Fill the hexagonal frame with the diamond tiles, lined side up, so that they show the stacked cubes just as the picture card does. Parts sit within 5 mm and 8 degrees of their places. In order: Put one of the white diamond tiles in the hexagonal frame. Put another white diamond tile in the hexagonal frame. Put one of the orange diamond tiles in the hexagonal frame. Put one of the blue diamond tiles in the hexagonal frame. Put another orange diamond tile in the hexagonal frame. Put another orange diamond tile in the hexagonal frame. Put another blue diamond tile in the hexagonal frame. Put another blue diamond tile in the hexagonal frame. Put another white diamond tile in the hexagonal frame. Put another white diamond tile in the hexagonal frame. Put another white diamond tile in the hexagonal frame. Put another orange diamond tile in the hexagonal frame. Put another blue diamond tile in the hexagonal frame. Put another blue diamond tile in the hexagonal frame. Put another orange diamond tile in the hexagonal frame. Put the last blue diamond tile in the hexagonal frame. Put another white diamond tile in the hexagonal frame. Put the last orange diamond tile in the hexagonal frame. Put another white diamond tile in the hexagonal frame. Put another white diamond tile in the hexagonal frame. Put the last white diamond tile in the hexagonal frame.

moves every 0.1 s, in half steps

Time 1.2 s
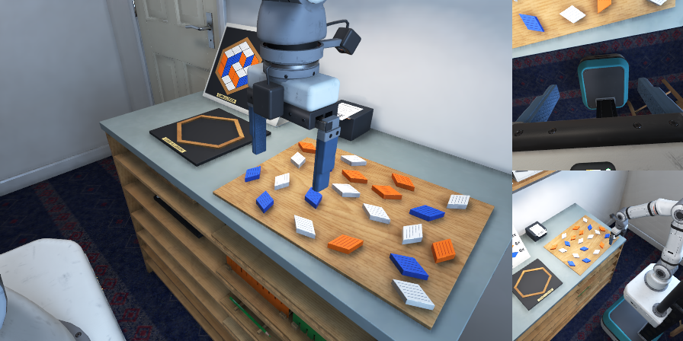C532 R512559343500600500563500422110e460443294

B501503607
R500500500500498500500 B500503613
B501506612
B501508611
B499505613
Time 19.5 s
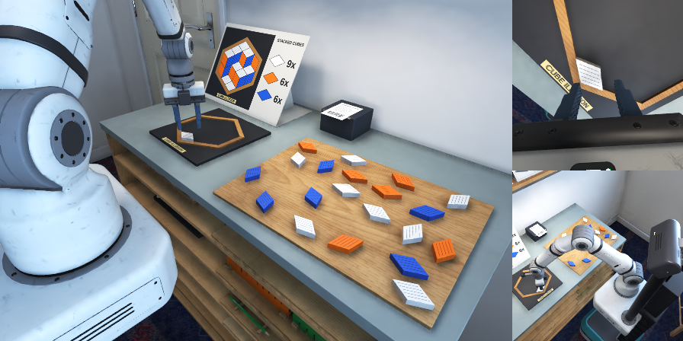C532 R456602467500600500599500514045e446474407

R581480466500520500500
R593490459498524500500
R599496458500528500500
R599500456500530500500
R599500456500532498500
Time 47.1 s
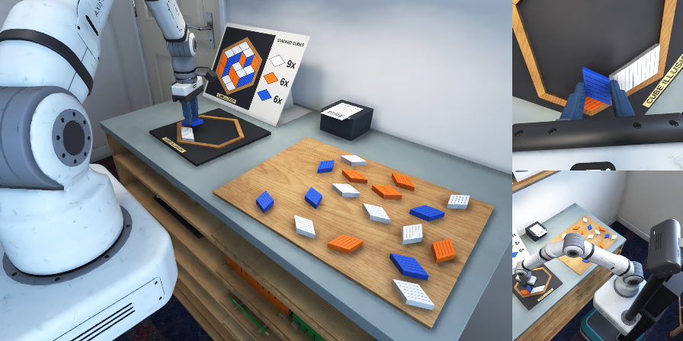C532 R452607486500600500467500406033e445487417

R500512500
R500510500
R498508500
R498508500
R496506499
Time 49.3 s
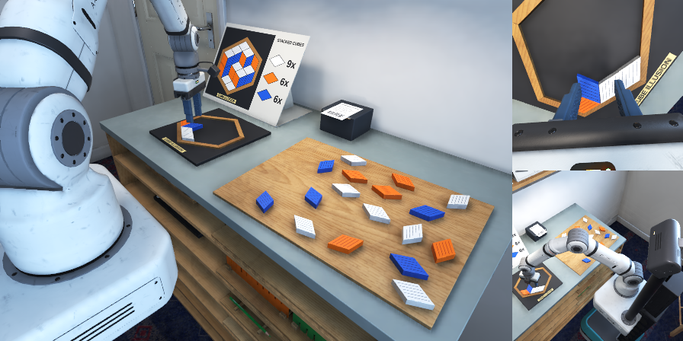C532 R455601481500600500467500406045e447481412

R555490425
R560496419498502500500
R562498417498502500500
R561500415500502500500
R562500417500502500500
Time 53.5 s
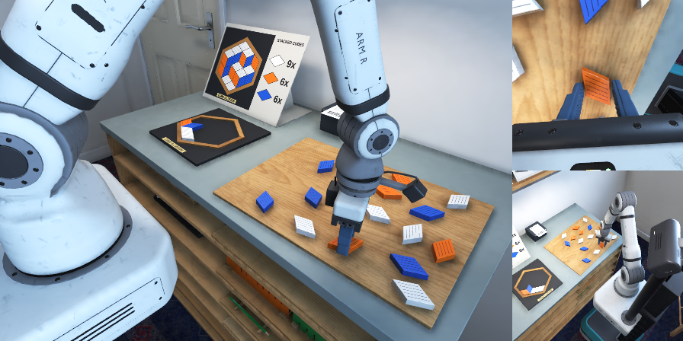C532 R544612357499600500455499411039e506470348

hold
R500500500500500500497
hold
R500500500500500500497
hold
R500500500500500500497
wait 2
R500494500500500500497
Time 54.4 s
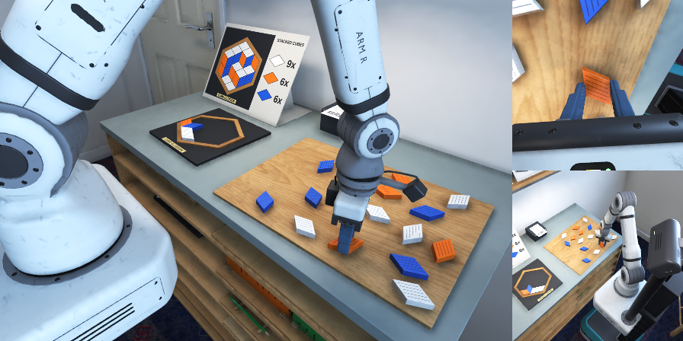C532 R544612357499600500455499411033e505470348

R500486500
R500472502
R497460505500498500500
R484456520500494500500
R470458539500490500500
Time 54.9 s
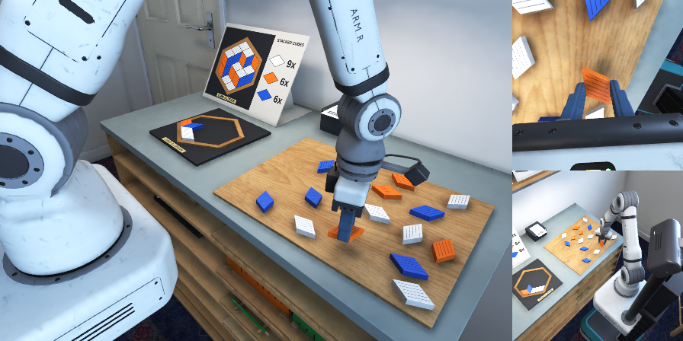C532 R543604358500600500457499410033e500464348

R456468561500488500500
R446480573500484500500
R442492580500480500500
R440498583500480500500
R438500583502478500500
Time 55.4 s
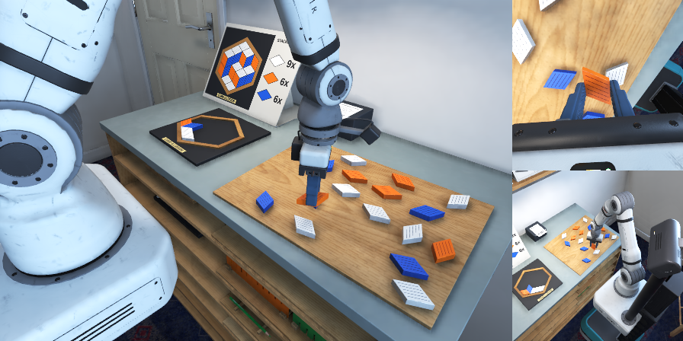C532 R531599376500600499470499405033e489459359

R436500583502476502500
R438500583500476502500
R441500585500476500500
R439500585500474500500
R438500583502474502500
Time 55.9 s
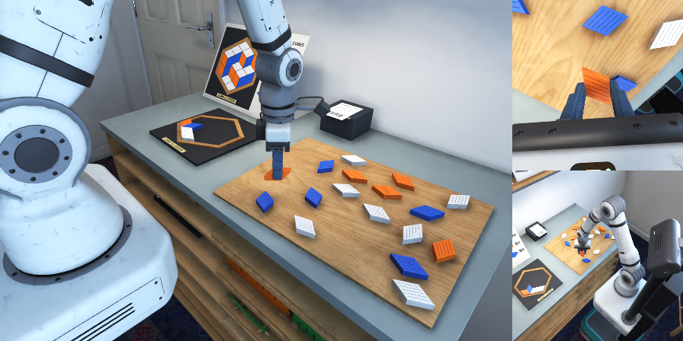C532 R513599401501600499494499400033e480459371

R438502583502474502500
R440500583500472502500
R441498585500472502500
R441498585502472500500
R438498583502474500500
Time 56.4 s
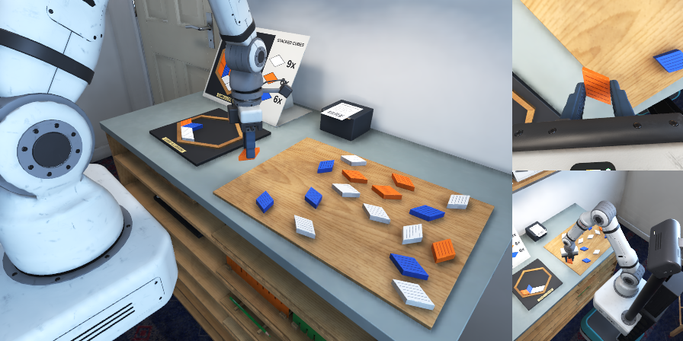C532 R497599423501600499519499402033e470461383

R439498585500474502500
R441500586500474502500
R441502585500474500500
R440500583500476500500
R440498583502476502500
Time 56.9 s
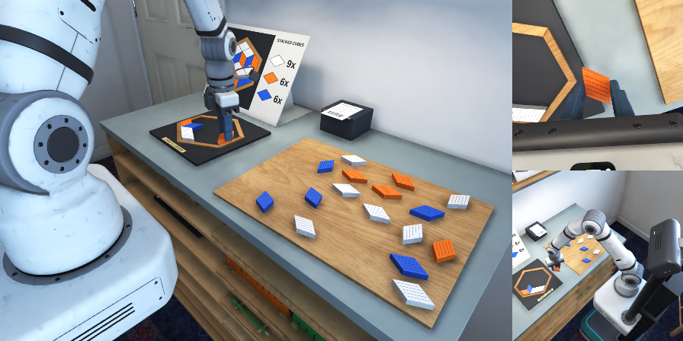C532 R481599446501600499542499409033e461466395

R443500584502476502500
R442502582500478500500
R445502577500482500500
R450502570502484502500
R454504561502486502500
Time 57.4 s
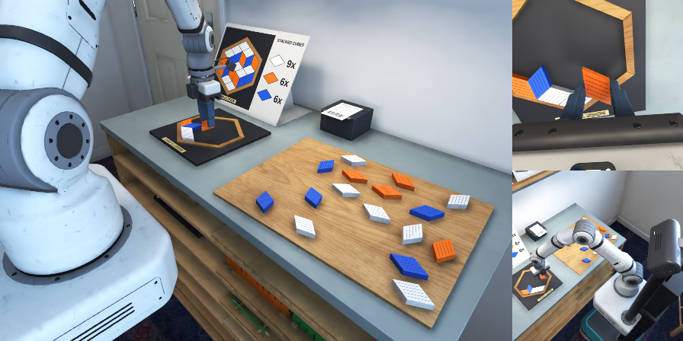C532 R467599468500600499559499419033e453474405

R459508554500488500500
R465512545500492500500
R473516535500494500500
R482520522
R489522515502498502500
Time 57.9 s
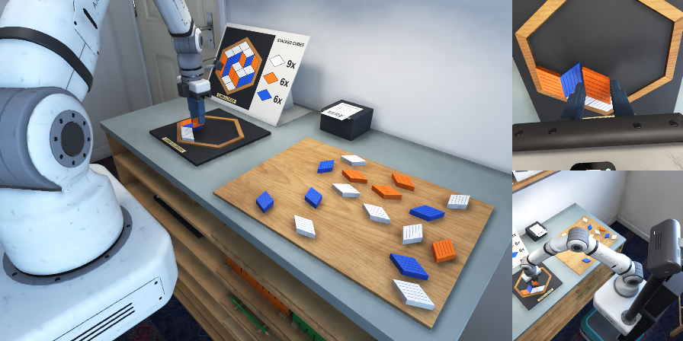C532 R458603479501600499564499423033e448481412

R495518507
R498510500
R500504498500500500500
hold
hold
R500500502
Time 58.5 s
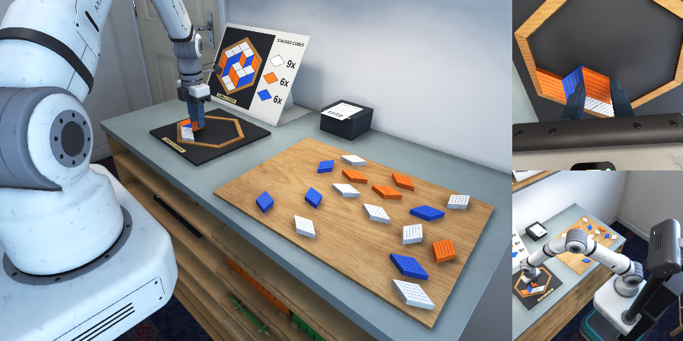C532 R457606480500600500565500424033e448483414

R500502502
R500506502
R500510500
R500512500
R500510500
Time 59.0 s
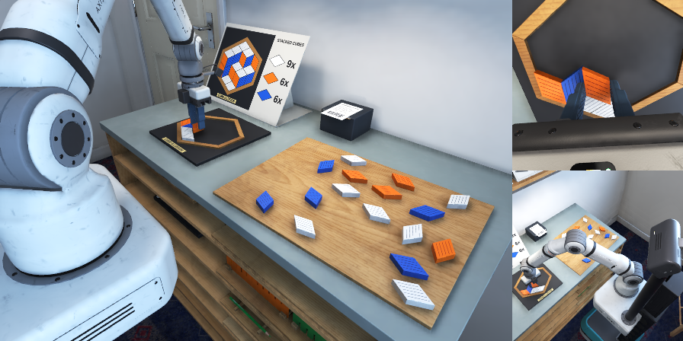C532 R458608480500600500565500424033e449485415

R500508500
hold
R498502498
R498502498
hold
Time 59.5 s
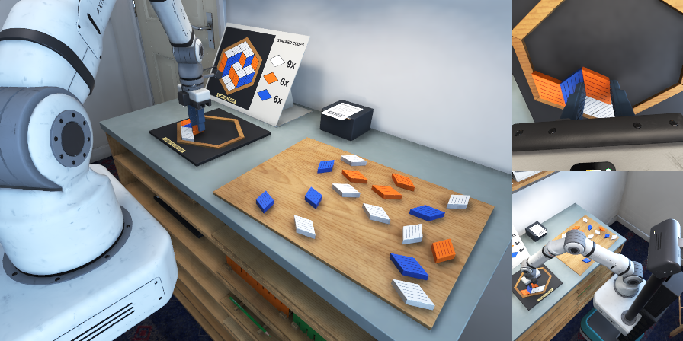C532 R457609480500600500565500424033e448485415

hold
hold
R498498500500500500508
hold
R500500500
hold
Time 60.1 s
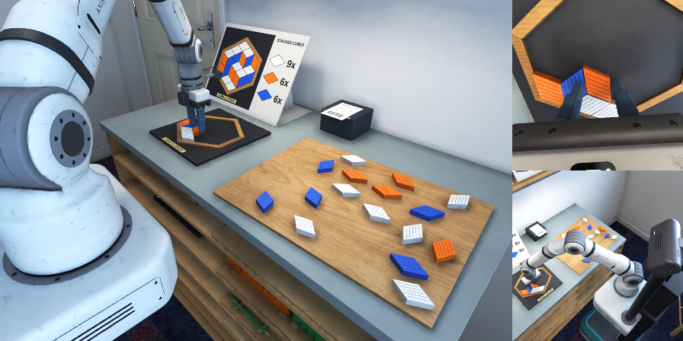C532 R457609480500600500565500424041e448485415

hold
hold
R500492500
R500486500
R503474497500498500500
R509464494500496500504
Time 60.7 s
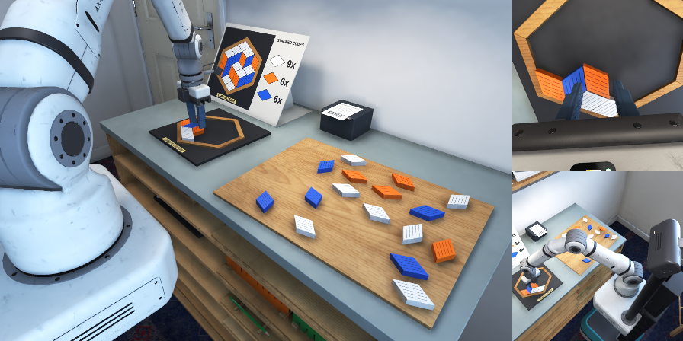C532 R458605480500600500566500424041e448484414

R529464481500494500500
R549472469500488500500
R567484459500484500500
R580490452500480500500
R587494446500476500500
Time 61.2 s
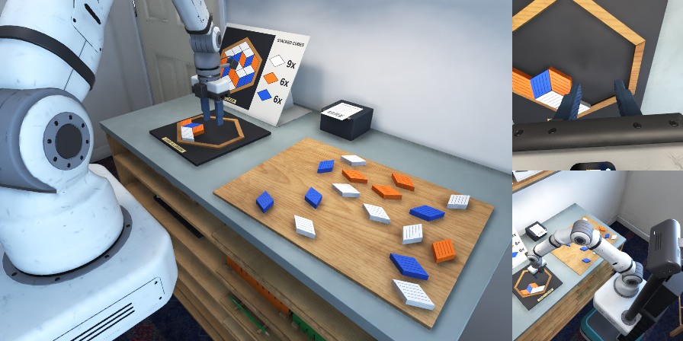C532 R474600470500600500575500434045e456477407

R590496444500474498500
R588500444500472498500
R587500446500470500500
R587502446498470500500
R589502446498470498500
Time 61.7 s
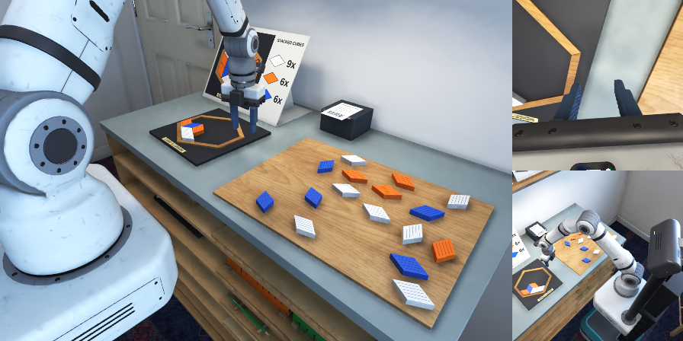C532 R497600454500600500590500457045e468473399

R587500446500468498500
R587498446500468500500
R588500444500468500500
R589502446500468498500
R587500446500468498500
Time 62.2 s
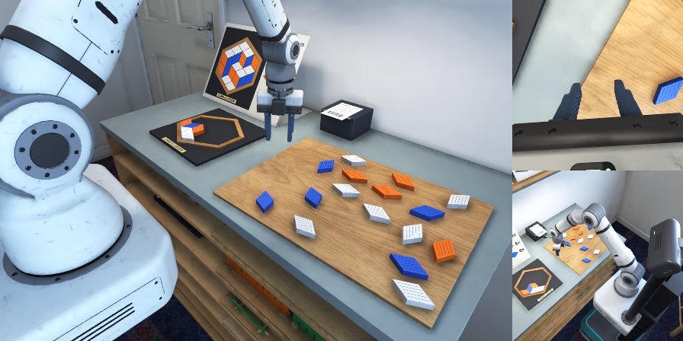C532 R521600439500600500599500486045e481473391

R587500446500468498500
R589500446500470500500
R587500446500472500500
R587500446500472498500
R585498447500474498500
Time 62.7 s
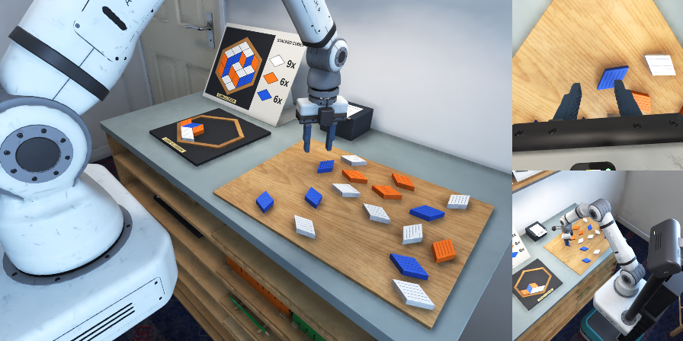C532 R544600425500600500599500513045e493475383

R580500452500478500500
R572506456500482500500
R565514461500484498500
R554520468500488498500
R538528477500492498500
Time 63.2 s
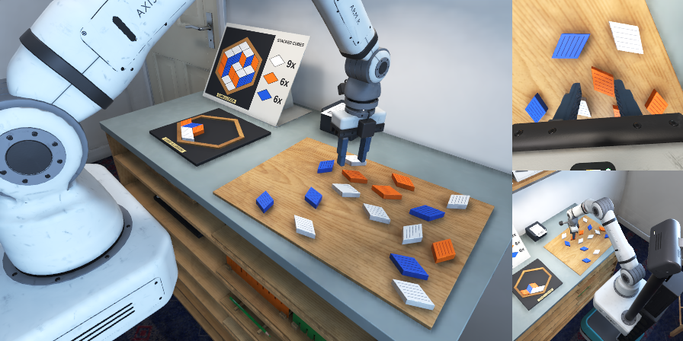C532 R562604414500600501596500528045e504481377

R522534487
R509534494
R502530500500500500500
R500520500
R500512500
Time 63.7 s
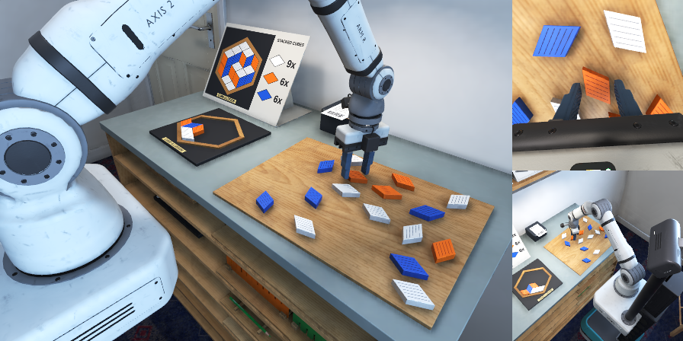C532 R564611413500600500596500529045e508487378

hold
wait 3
R500500500500500500497
hold
hold
hold
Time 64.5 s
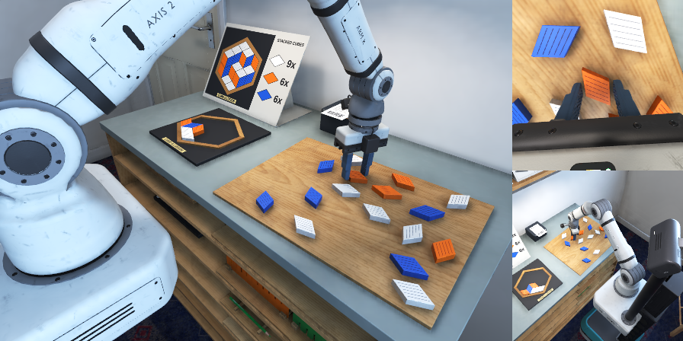C532 R564612413500600500596500529042e508487378

R498498500500500500497
hold
R500500500500500500497
hold
R500500500500500500497
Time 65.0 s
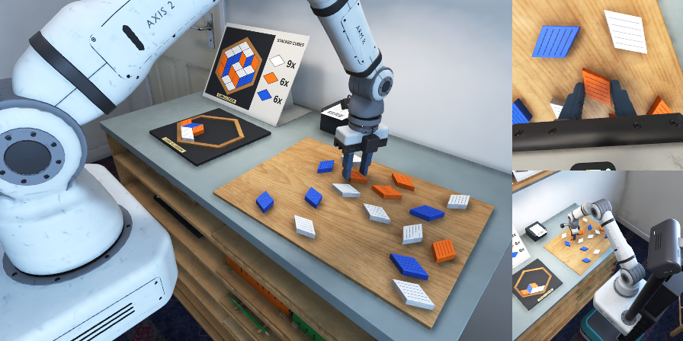C532 R564612413500600500596500529036e508487378

hold
R500498500500500500497
hold
hold
R500500500500500500497
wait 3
R498492500
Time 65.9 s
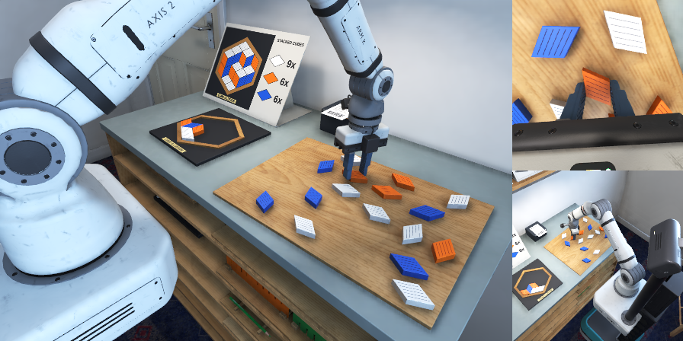C532 R564612413500600500596500529033e508487378

R498484500
R498472500
R492462502500502500500
R476456511500508500500
R456458522500512500500
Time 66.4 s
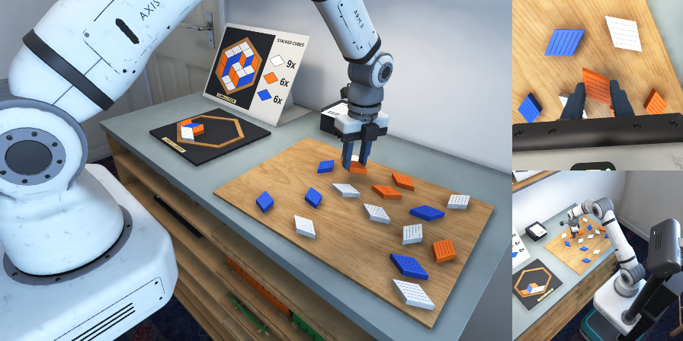C532 R561604414500600500596499527033e504482377

R436470534500518500500
R421482544498522500500
R412492548498526500500
R408498549500528500500
R408500547500530502500
